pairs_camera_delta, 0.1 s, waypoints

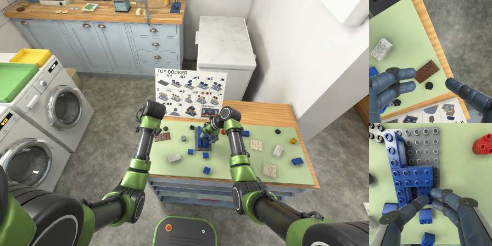R 136 96 939, 0 56 83, 100 -2 1, 4, tips 0 -12 146, 12 9 147, -12 10 147. L -179 43 874, 0 56 83, -82 -47 32, 44, tips 0 31 129, 12 -30 130, -12 -30 131. Base. Camera 898, 0 -56 -83

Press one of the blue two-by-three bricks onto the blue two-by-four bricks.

R: position x=+0 y=+0 z=+1 rotation rx=-0.5 ry=+0.2 rz=-0.7 thumb thumb_x=+0 thumb_y=+0 thumb_z=+0 index index_x=+0 index_y=+1 index_z=+0 middle middle_x=+0 middle_y=+0 middle_z=+0 | L: position x=+1 y=+0 z=+0 rotation rx=+0.1 ry=+0.3 rz=+0.4 grip=+1 thumb thumb_x=+0 thumb_y=-1 thumb_z=+0 index index_x=+0 index_y=+0 index_z=+0 middle middle_x=+0 middle_y=+0 middle_z=+0 | base forward=+0 left=+0 turn_left=+0.0
